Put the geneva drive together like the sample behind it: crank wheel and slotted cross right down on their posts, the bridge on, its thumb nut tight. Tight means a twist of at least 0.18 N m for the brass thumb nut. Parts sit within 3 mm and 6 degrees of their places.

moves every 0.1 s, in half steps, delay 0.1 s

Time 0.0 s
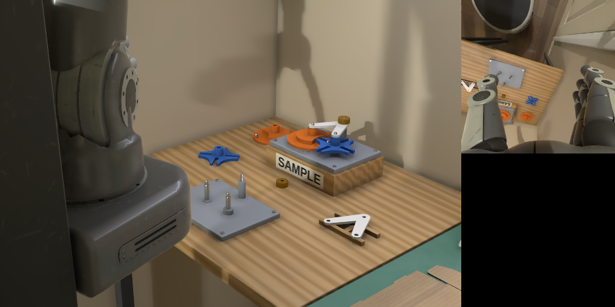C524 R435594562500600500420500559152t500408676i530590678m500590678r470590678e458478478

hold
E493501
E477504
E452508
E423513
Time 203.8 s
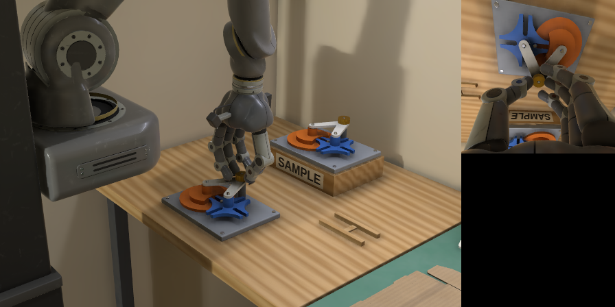C524 R505652569495600505431493572020t500479676i530512676m500523678r470511675e495493527

R498500503500510500500
R498500503500512500500
R498500503502510501500
R499500502502508501500
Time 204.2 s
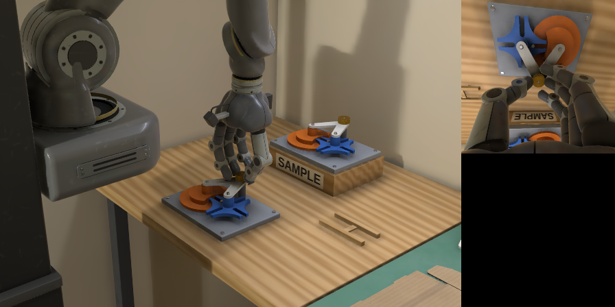C524 R505652569496600505437493578020t500478676i530512676m500522678r470511675e495492527

hold
R498500503500502500500
hold
hold
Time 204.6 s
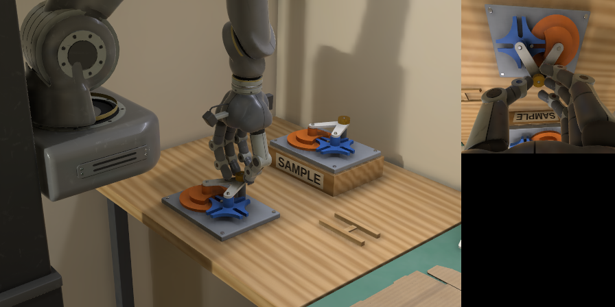C524 R505651569496600505439493579022t500478676i530512676m500523679r470511675e494492527

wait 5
Rt500507498m500492498
Rt500501500m500499500
Rt500499500i500501500m500501500r500501500
Rt500498500i500503500m500503500r500503500
Rt500497499i500505500m500504499r500505500
Rt500494499i500510501m500507500r500511501
Rt500494499i500511502m500504500r500512502
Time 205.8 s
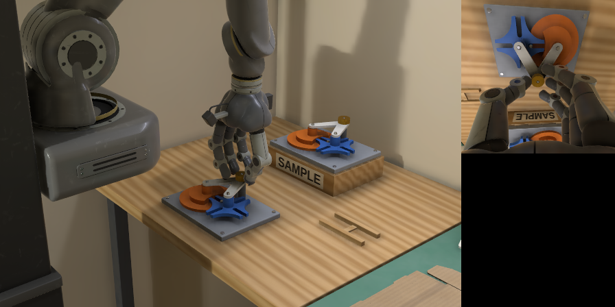C524 R504651570496600506439493579028t500474676i530516676m500526678r470515675e494492528

Ri500509502m500501500r500510502
Rt500498500i500506502r500506502
Ri500503501
Rt500501500r500502501
Ri500501500
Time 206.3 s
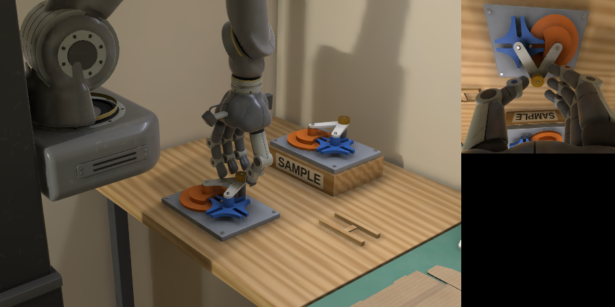C524 R504652570496600506439493579035t500470676i530527678m500528678r470527678e494492528

Rr500501500
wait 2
R500498500500484500500
R502498501502468501500
R502500501502464501500
R502500501502464501500
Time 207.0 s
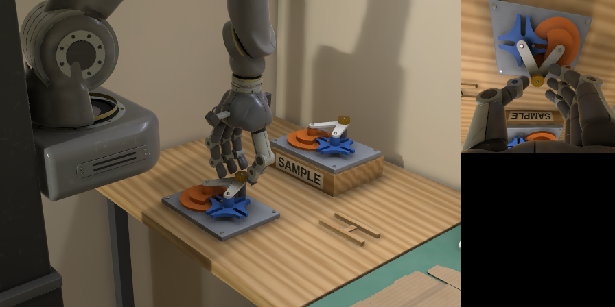C524 R505651570495600505427492568034t500470676i530527678m500528678r470527678e497493525

R500500500500466500500
R498500499500466500500
R498500499500464500500
R500500500500464500500
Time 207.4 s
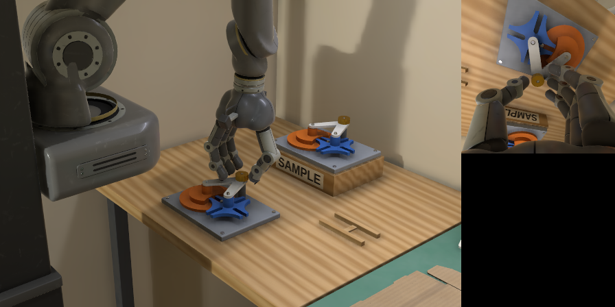C524 R504651569493600504411492546034t500470676i530527678m500528678r470527678e500494523

R502502501500466500500
R502500501500464500500
R500500500500464500500
R500500500500466500500
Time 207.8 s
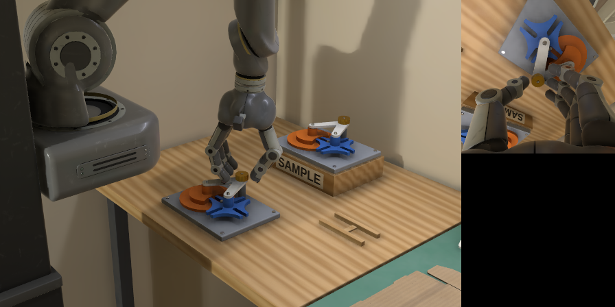C524 R505651570492600502402492519034t500470676i530527678m500528678r470527678e502496521

R500500500500466500500
R500500500500464500500
R500500500500464500500
R500500500500466500500
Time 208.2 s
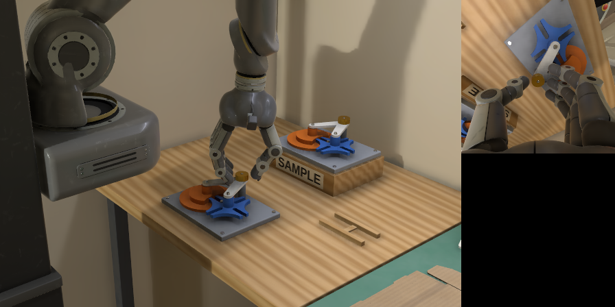C524 R505651569492600500401492491034t500470676i530527678m500528678r470527678e505497520

R500500500500466500500
R500500500500466500500
R499500502500464500500
R497500500500464500500
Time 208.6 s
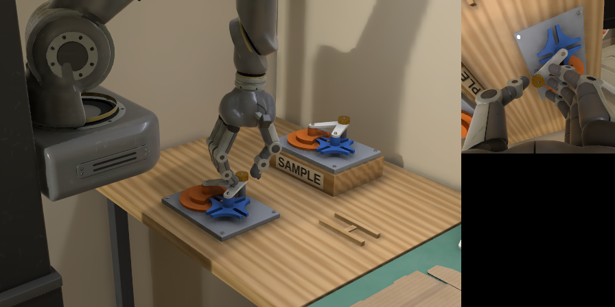C524 R505651569492600498406492468034t500470676i530527678m500528678r470527678e506498519

R500500500500466500500
R500498500500466500500
R500498500500464500500
R500500500500464500500
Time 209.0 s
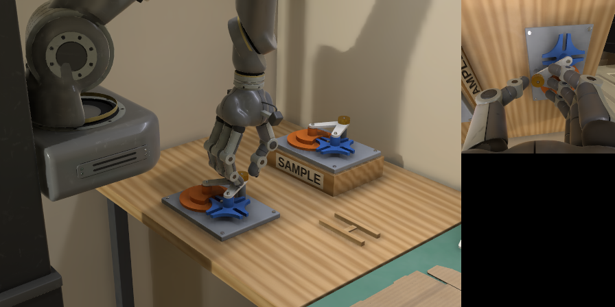C524 R504651569493600496418492443034t500470676i530527678m500528678r470527678e507500519

R500500500500466500500
R500500500500464500500
R500500500500464500500
R500500500498466499500
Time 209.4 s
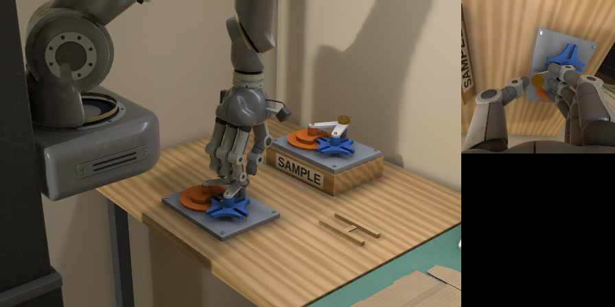C524 R505651569494600494437492423034t500470676i530527678m500528678r470527678e508500518

R500500500500466500500
R499500502500464500500
R500500500500464500500
R500500500500468500500
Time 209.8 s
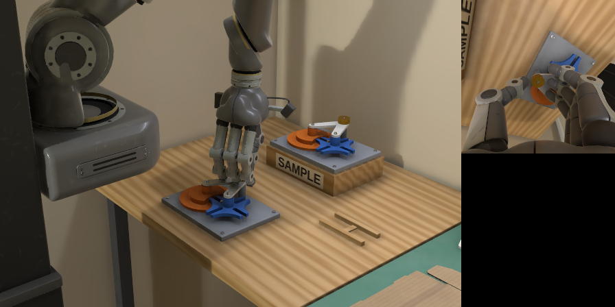C524 R505651569496600493461492408034t500470676i530527678m500528678r470527678e509501519

R500502500500480500500
hold
hold
hold
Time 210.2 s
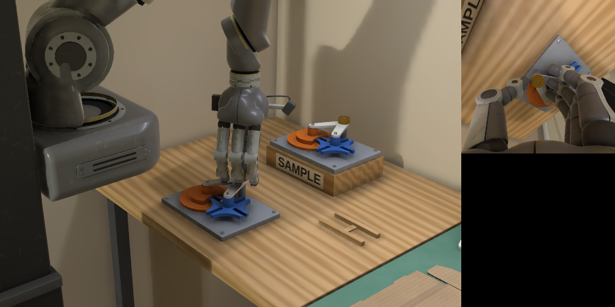C524 R505652569498600492476492403034t500470676i530527678m500528678r470527678e509502519

Rt500508500i500491500m500491500r500491500
Rt500502500i500499500m500499500r500499500
Rt500508498i500496499m500496499r500495499
Rt500505500i500495500m500494500r500494500
Ri500495500m500495500r500495500
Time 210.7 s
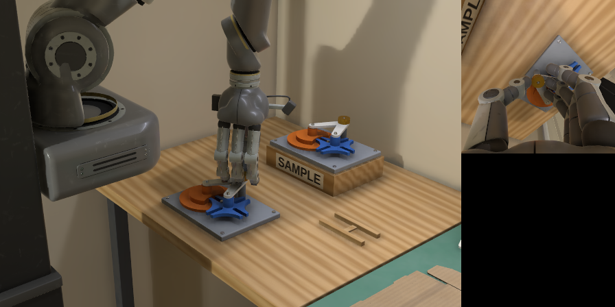C524 R505652569498600492476492403025t500476675i530523678m500524678r470523678e509502519

Rt500498501i500496500m500501500r500496500
Rt500504498i500499499m500497498
Rt500512495i500496498m500492497r500495498
Rt500519493i500493497m500488497r500492497
Rt500519493i500493498m500488497r500492497
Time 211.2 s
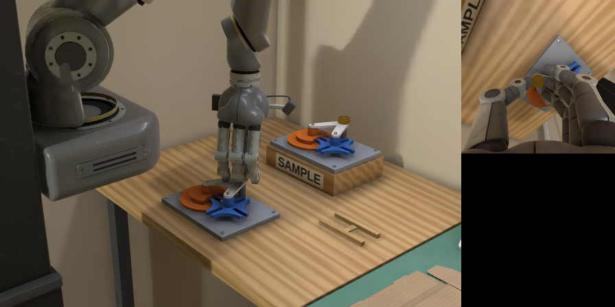C524 R505652570498600492476492403023t500477675i530518677m500523678r470517678e509502519

Ri500494498m500487496
R498500496t500517493i500496499m500484495r500497499
hold
Rr500498500
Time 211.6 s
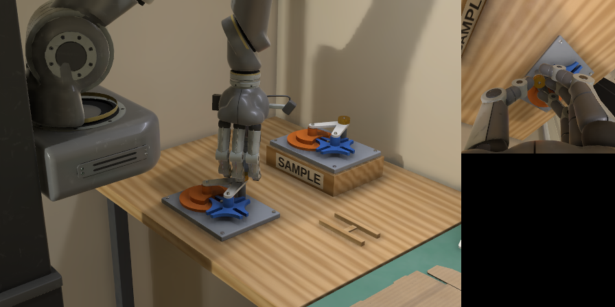C524 R505652570498600492476492403021t500480675i530509674m500524678r470509675e509502519

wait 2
R498500496500508500500t500516494
R498500496500518500500
R498500496500526500500
R497500495500532500500t500514494i500501500r500501500
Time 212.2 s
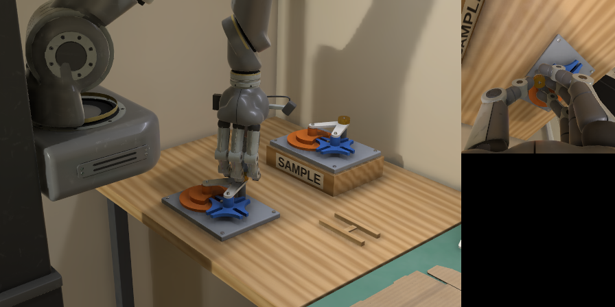C524 R505652570497600493467492406020t500480675i530509674m500524678r470508675e509502519

R497500495500536500500t500514495i500501501m500485496
R498500496500536500500t500513495
R498500496500536500500r500501501
R498500496500536500500
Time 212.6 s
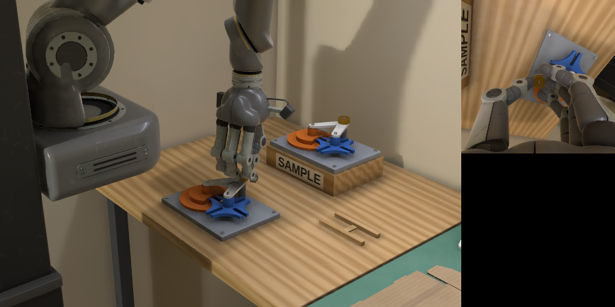C524 R505652570496600494446492416021t500480675i530510675m500524679r470509675e509501519

R497500498500536500500m500486496r500501500
R497500498500536500500t500513495i500501500r500501500
R497500498499536502500t500512495
R497500498499536502500
